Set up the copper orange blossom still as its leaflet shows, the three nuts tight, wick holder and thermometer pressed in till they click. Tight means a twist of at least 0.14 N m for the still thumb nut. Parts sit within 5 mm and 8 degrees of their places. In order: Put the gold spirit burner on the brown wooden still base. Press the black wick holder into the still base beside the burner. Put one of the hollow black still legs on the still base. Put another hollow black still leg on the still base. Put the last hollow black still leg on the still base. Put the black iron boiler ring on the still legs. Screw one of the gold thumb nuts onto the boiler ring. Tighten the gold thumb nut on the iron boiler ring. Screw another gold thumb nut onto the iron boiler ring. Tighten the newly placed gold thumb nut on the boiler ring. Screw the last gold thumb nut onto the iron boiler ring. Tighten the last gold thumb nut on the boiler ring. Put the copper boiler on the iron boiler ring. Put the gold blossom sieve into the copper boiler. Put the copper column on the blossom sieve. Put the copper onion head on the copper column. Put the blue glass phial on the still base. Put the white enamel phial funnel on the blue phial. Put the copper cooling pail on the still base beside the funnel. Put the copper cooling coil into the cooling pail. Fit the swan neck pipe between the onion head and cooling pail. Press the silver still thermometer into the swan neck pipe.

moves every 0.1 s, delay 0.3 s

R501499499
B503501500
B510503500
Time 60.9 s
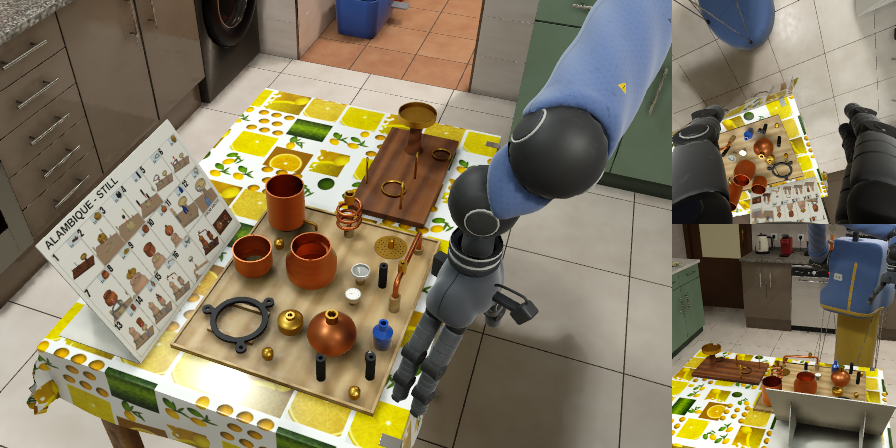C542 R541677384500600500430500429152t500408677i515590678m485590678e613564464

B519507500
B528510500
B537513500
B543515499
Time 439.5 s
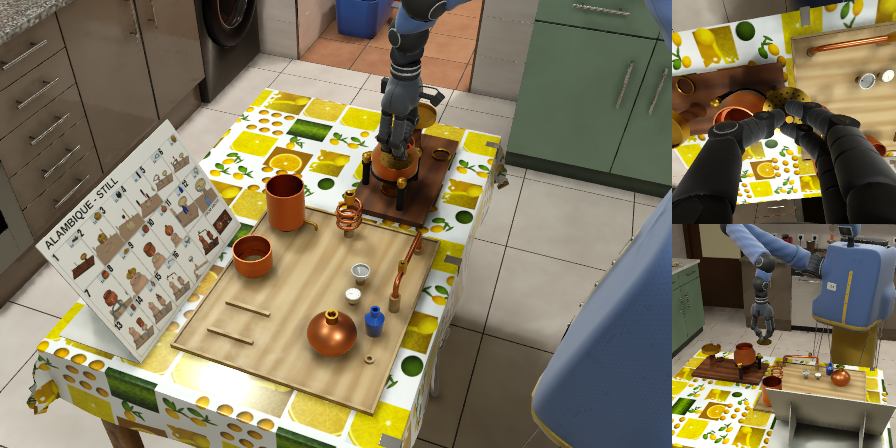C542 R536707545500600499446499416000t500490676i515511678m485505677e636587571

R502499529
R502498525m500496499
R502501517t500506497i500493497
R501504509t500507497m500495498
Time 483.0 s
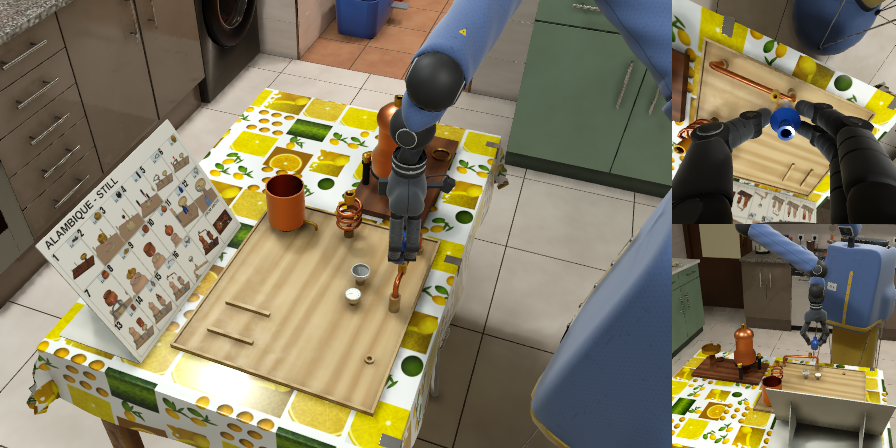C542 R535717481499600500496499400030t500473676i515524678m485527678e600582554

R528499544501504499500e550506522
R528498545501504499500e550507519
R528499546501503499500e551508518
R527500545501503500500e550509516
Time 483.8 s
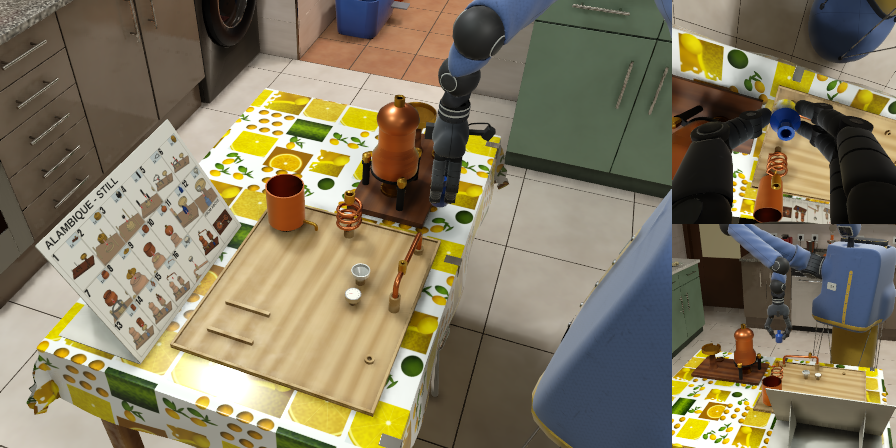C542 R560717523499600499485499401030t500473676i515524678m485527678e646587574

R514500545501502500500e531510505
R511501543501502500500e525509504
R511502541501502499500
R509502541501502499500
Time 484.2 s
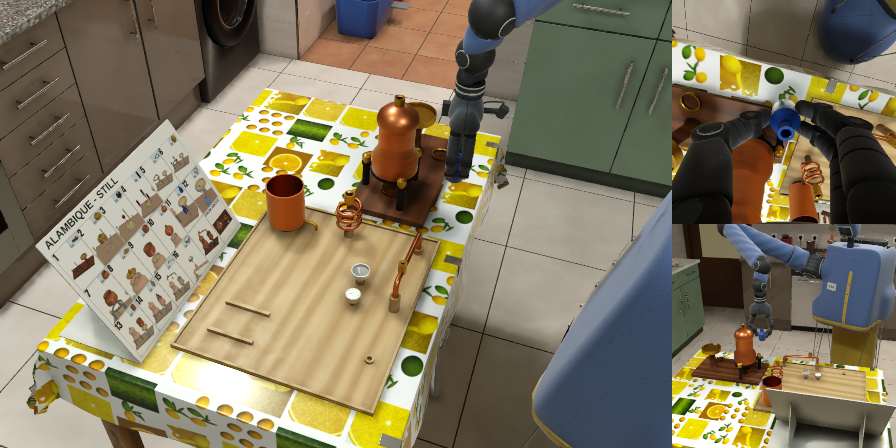C542 R570718545500600499481499402029t500473676i515523678m485527678e666592577

R507503541502502500500
R506504542502502500500e512508502
R505504542501502500500e508507502
R503503542e504507503
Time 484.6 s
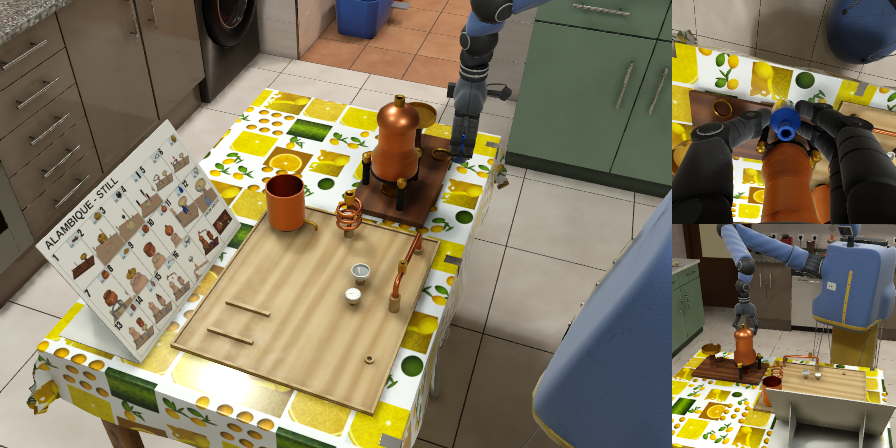C542 R575719564500600498478498403029t500473676i515523678m485527678e676596579

R502504540501502500500e501507503
R501506535
R500507527502501500500e498513505
R499509518e499520507
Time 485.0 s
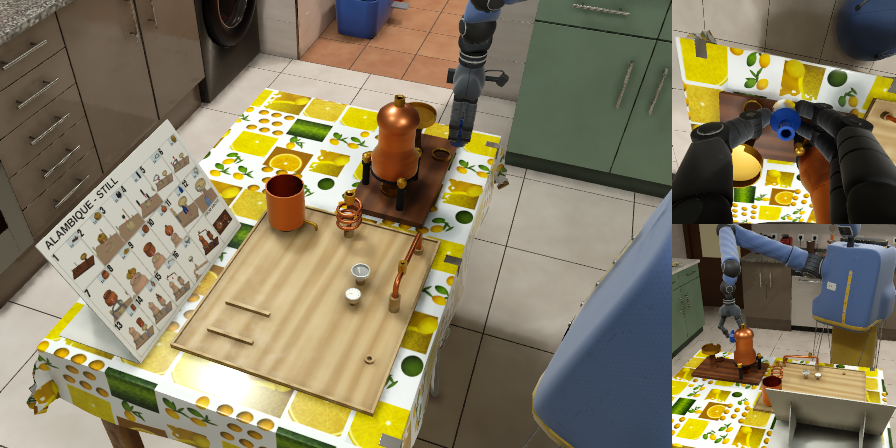C542 R577722581500600499475499403029t500473676i515523678m485527678e680599580

R498512511e498521508
R496514507
R494515504
R494517502
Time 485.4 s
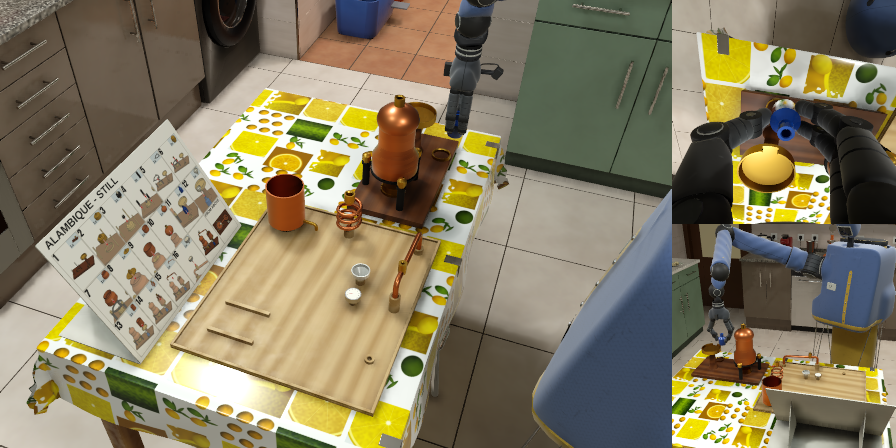C542 R578726596500600499473499404029t500473676i515523678m485527678e680605582

R493517501
R493517501
R494514501e494518505
R496511500e498520506
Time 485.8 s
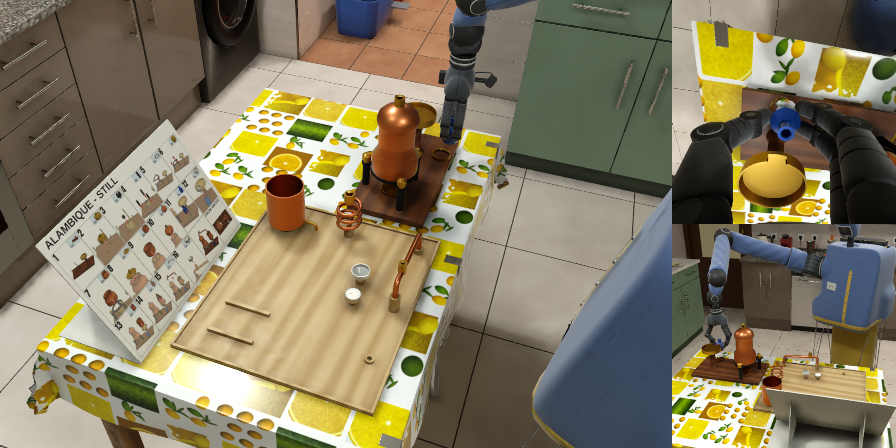C542 R576734599500600500473500404029t500473676i515523678m485527678e676610584

R497508500e498515504
R497506500
R498504499
hold
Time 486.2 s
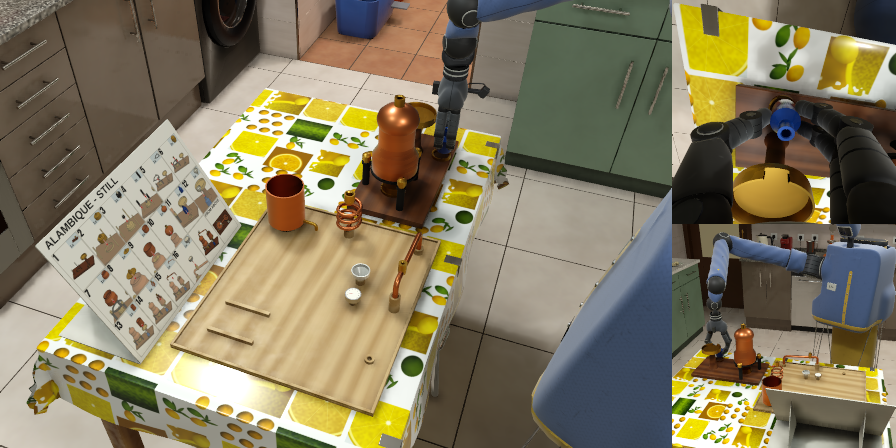C542 R573741600500600500473500404029t500473676i515523678m485527678e674616586

hold
hold
hold
hold
hold
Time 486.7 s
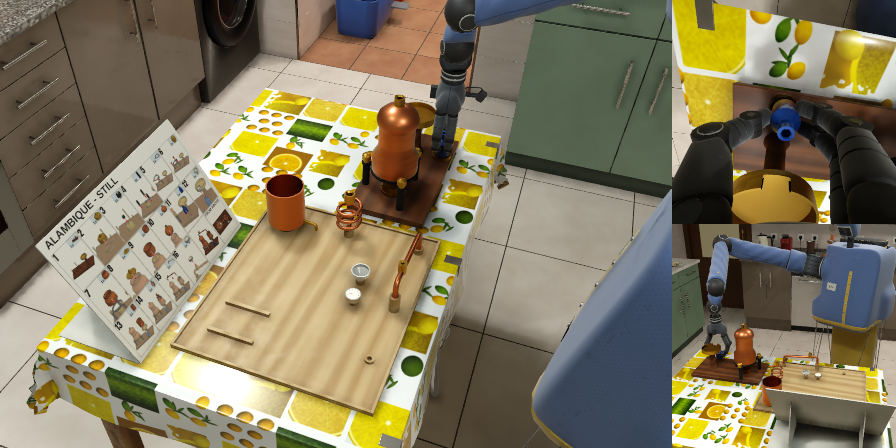C542 R572743601500600500473500404029t500473676i515523678m485527678e673618587

hold
R500498500
R500499501
R500500501
R500501500
R500502500
R500503499
R500503499
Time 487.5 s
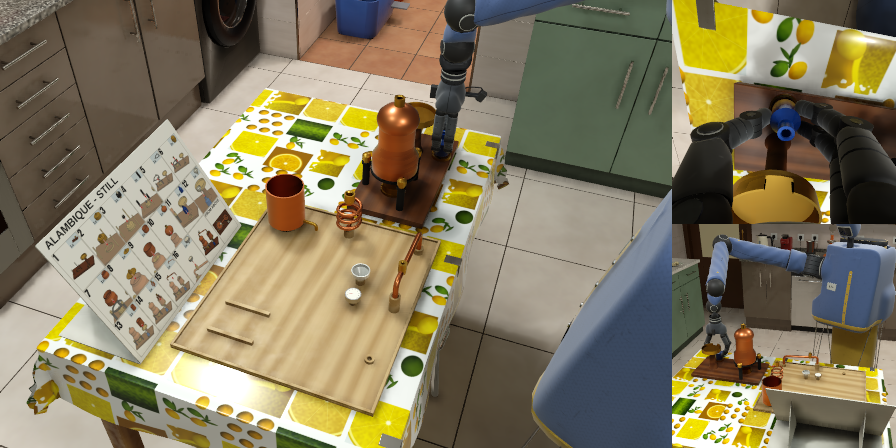C542 R572744601500600500473500404029t500473676i515523678m485527678e672618587

R500502499
R500502499
R500502499
hold
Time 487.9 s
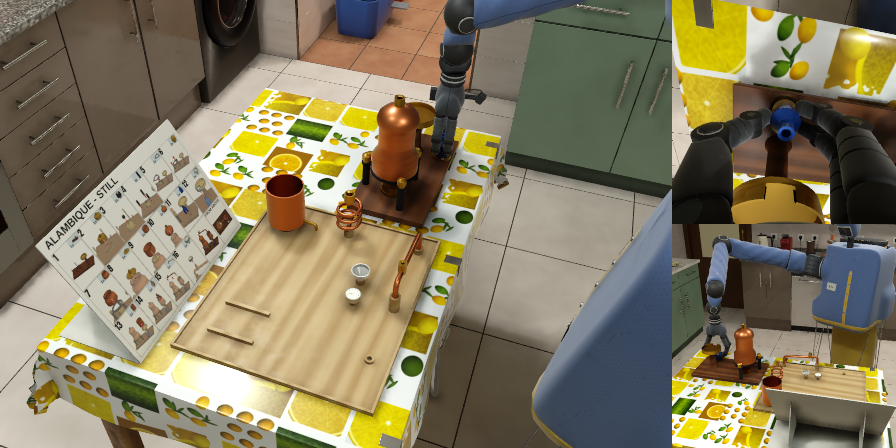C542 R572746602500600500473500404029t500473676i515523678m485527678e672619587

hold
Rt500505499i500496499m500494499
Rt500500499i500499500m500499500
Rt500499500i500502500m500502500
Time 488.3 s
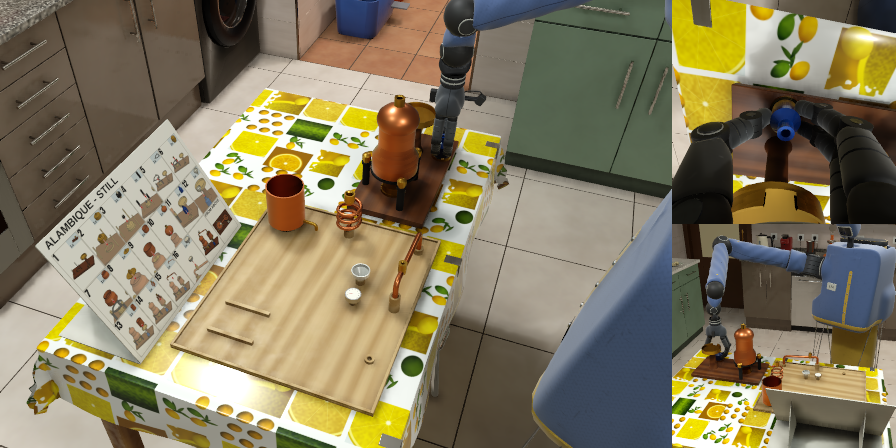C542 R572747602500600500473500404029t500473676i515523678m485527678e672620587

Rt500498500i500503500m500503500
Rt500497500i500504500m500504500
Rt500492500i500510500m500508500
Rm500506500
Rm500503500
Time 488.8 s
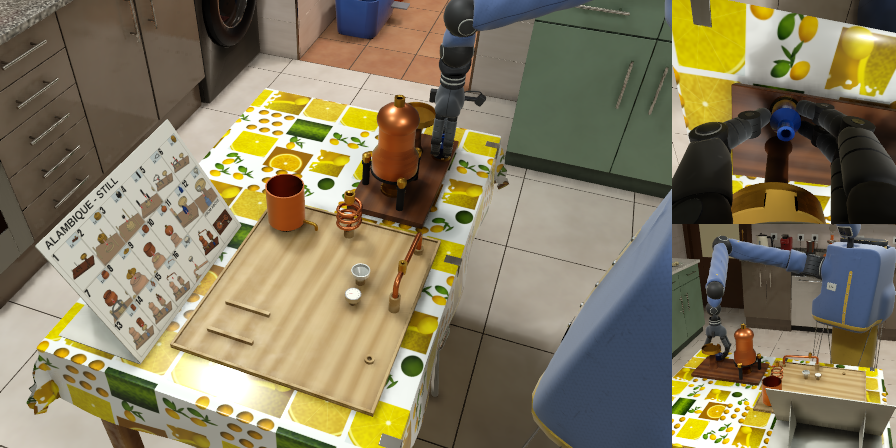C542 R572747602500600500473500404034t500471677i515526678m485530678e672620587

hold
hold
hold
hold
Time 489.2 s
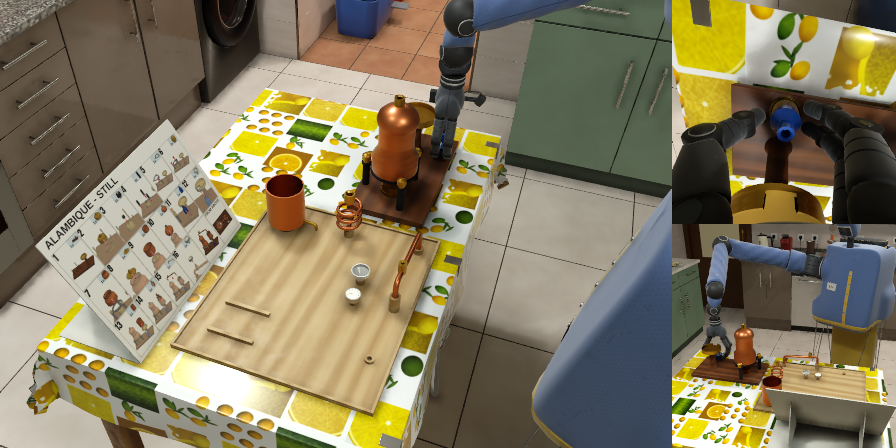C542 R572747602500600500473500404049t500463677i515535678m485535678e672620587

R500495498
R501491498
R501485499
R501480499
R503477498
R506476496e507490497
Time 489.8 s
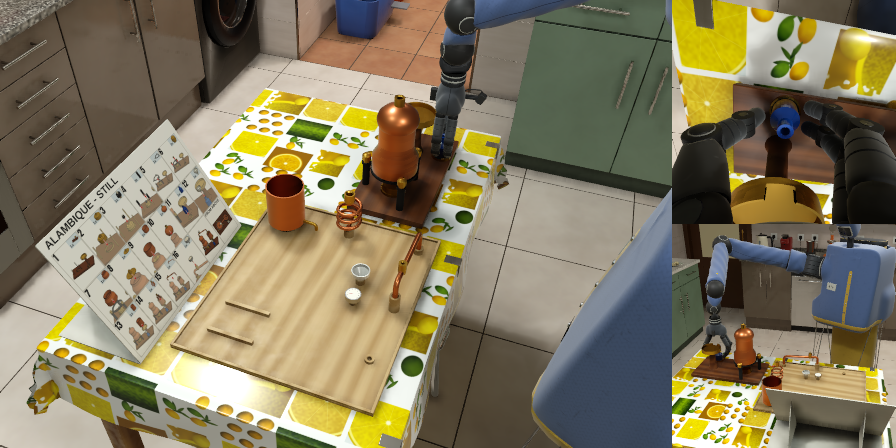C542 R572745602500600500473500404049t500463677i515535678m485535678e673619587

R511474493e512489496
R515471490e518490496
R515472485500501500500e518492496
R511475480500502499500e514493496
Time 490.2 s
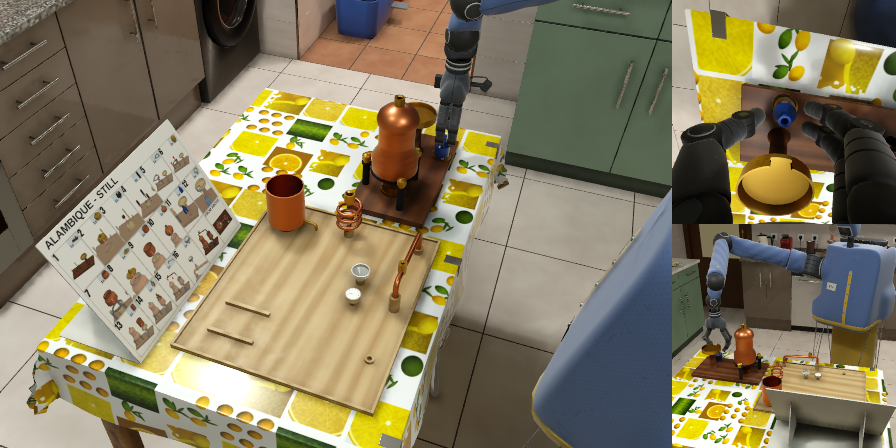C542 R574736601500600500473500404049t500463677i515535678m485535678e676615586

R504482469499505499500e506495497
R498488458499508499500e500496499
R494492451500509499500e494496500
R493496446499509500500e490497500
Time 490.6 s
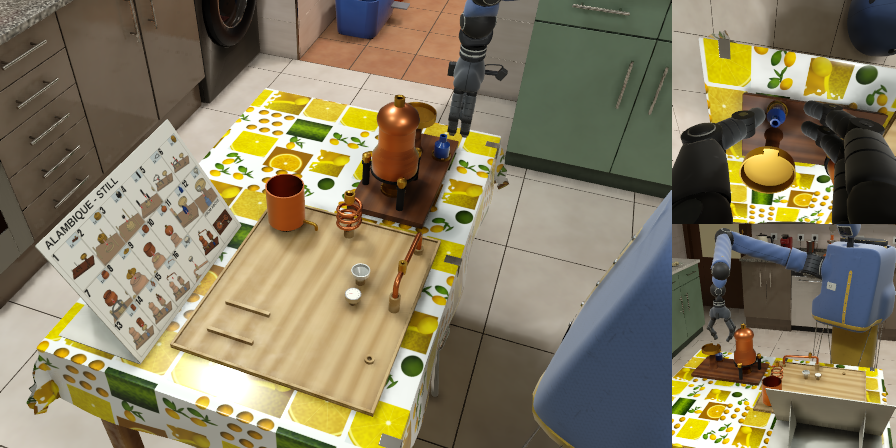C542 R580724593499600500471500404050t500463677i515535678m485535678e684610583

R491496447499510500500e487497500
R490496448499510500500e482496501
R486497450499509500500e476496501
R482498450499510500500e470495500
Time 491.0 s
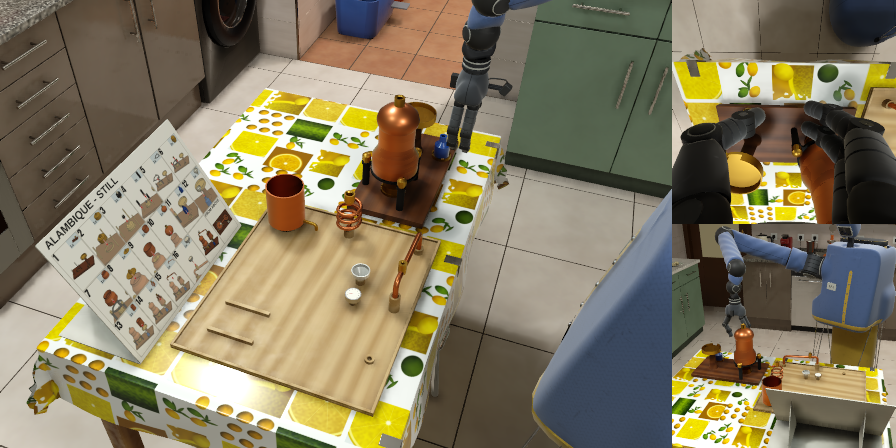C542 R578721572500600501458500409050t500463677i515535678m485535678e682608583

R479498451499511500500e466495499
R476497453499512500500e463495498
R473498455499513500500e458496497
R469500458499514500500e454497496
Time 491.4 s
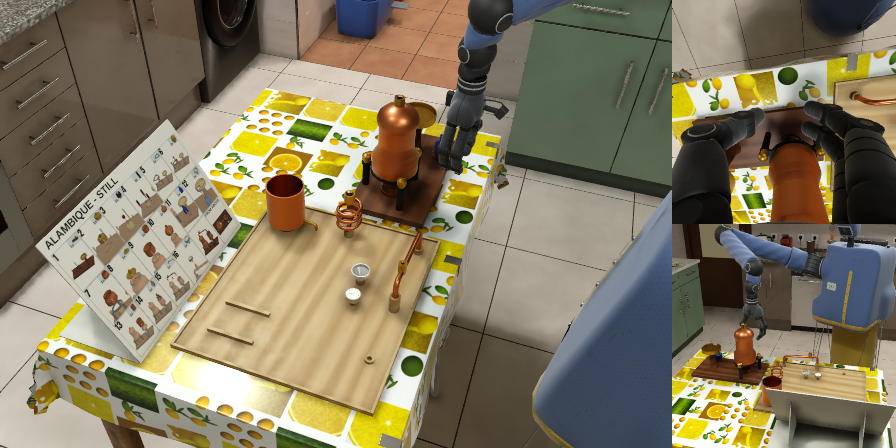C542 R571721550500600501444501417050t500463677i515535678m485535678e671604583

R463500460499515500500e450498494
R460501459499515501500e447500491
R459501460499514501500e447501489
R460500461499514501500e449502487
